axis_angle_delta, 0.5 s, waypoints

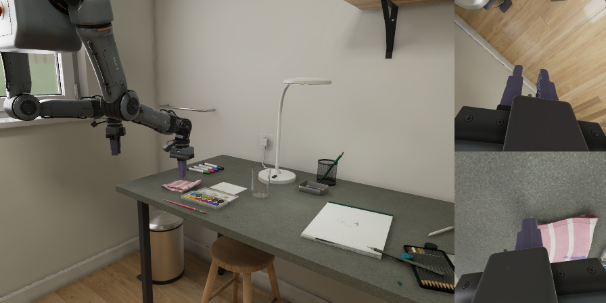R 494 -101 781, 0 1 -100, 24 -97 -1, 0. L 390 231 845, 0 0 -100, -79 -62 0, 24. Base. Camera -415 -1075 1199, 76 61 -23, 63 -78 1

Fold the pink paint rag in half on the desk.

right position: 0.0 -0.1 -1.7; rotation: -0.84 0.53 -0.03 0.5; gripper: 0.0
left position: 0.0 0.0 0.0
